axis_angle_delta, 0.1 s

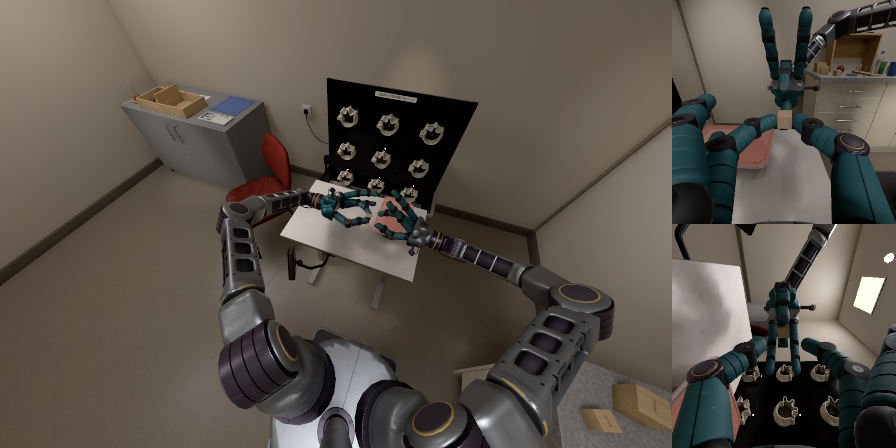R 737 69 947, 7 100 0, 0 0 100, 60, tips 0 -46 232, 37 165 206, 0 43 234, -37 164 206. L 738 152 944, -1 -100 1, -100 1 0, 20, tips 0 27 231, 37 -124 232, 0 -22 233, -37 -124 232. Camera 47 29 1802, 55 22 -80, 37 -93 0

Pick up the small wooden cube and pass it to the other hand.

right position: -0.1 0.6 0.0; gripper: 5.4; thumb: 0.0 0.5 0.0; index: 0.0 0.0 0.0; middle: 0.0 -0.4 0.0; ring: 0.0 0.0 0.0
left position: 0.0 0.0 0.0; gripper: 0.6; thumb: 0.0 -0.5 -0.1; index: 0.0 -0.1 0.0; middle: 0.0 0.9 -0.3; ring: 0.0 -0.1 0.0
